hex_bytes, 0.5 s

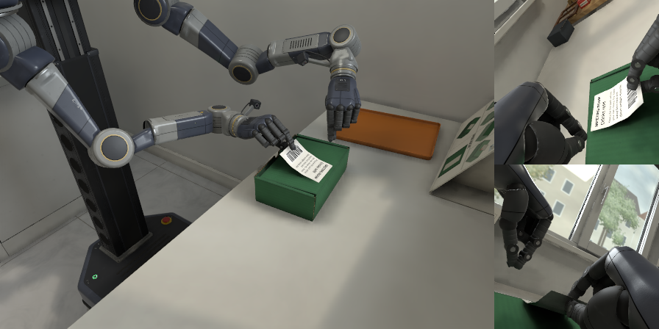R 85 452 713, 69 51 -52, 25 -84 -49, 0, tips 17 44 123, 19 53 124, 7 45 62, -10 43 56, -22 42 51. L 189 432 731, -4 98 -20, 20 21 96, 0, tips 11 -45 123, 17 -51 125, 7 -45 63, -10 -43 56, -22 -42 51. Base. Camera 565, -2 57 82, 100 4 0

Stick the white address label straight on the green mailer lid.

7C9747811800800800FFF80580C8007FD80F80C8008008008008008008008008008127E283F80180A81CFE8800800800800800800800800800800800800800800800800800800
